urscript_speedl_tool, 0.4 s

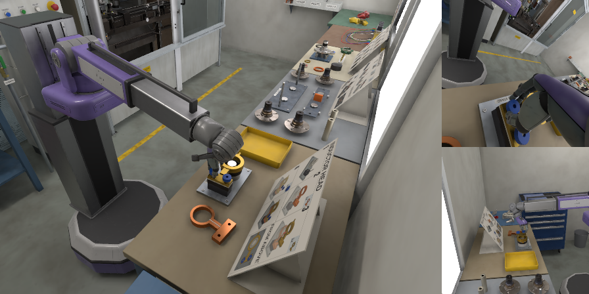R 1 639 669, 0 100 0, -19 0 98, 22, tips 15 29 121, 24 66 122, 7 68 123, -8 28 65, -17 31 57. Camera 1594, 3 62 78, 100 -4 0

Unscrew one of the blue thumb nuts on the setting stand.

speedl(in_tool([0.000, -0.001, 0.002, 0.00, 0.00, 0.37]), a=5)
rq_move(184)
set_thumb([-0.001, -0.013, 0.002])
set_index([0.001, 0.009, 0.000])
set_middle([0.000, 0.011, 0.002])
set_ring([0.000, 0.000, 0.000])
set_little([0.000, 0.000, 0.000])
